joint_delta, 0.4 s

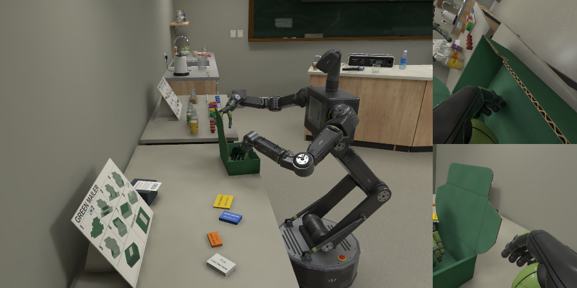R joints 42 58 -32 88 110 -53 -19, 544 -260 949, 7 59 -81, 82 43 38, 60, tips 15 10 124, 21 84 125, 4 84 125, -13 85 122, -27 87 109. L joints 54 27 -59 92 71 -62 -48, 511 16 817, 32 -4 -95, 4 100 -2, 89, tips 15 5 124, 21 -99 125, 4 -98 125, -13 -99 122, -27 -97 106. Torso joints 361. Base. Camera 819 1643 1610, -11 -92 -38, -99 12 -1

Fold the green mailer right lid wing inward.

R544479462436509521637500t500500500i500500500m500500500r500500500l500500499 L491498497488504507487486t505495501i502498500m500500500r500500500l500499499 T499
